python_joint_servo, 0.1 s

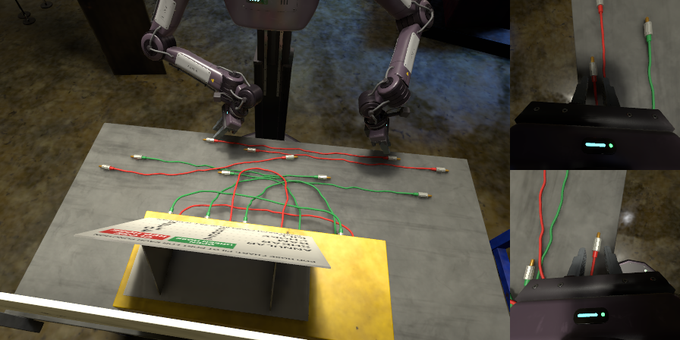R joints 16 32 -75 107 6 -113 -42, 304 -161 58, 16 -60 -79, -97 -25 0, 31. L joints -26 50 0 112 -68 -75 -9, 298 446 68, 8 51 -85, 99 -15 1, 24. Torso joints 869. Base. Camera 1024 102 956, -54 -9 -84, -15 99 -1
right.servo_j([0.274, 0.561, -1.305, 1.871, 0.101, -1.967, -0.725])
right.gripper.move(0.031)
left.servo_j([-0.447, 0.873, 0.008, 1.948, -1.188, -1.315, -0.155])
left.gripper.move(0.024)
torso.move(0.869)
base.move(0.000, 0.000, 0.000)

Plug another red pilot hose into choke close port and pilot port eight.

right.servo_j([0.296, 0.550, -1.342, 1.800, 0.178, -1.953, -0.734])
left.servo_j([-0.379, 0.740, 0.034, 1.844, -1.180, -1.443, -0.186])
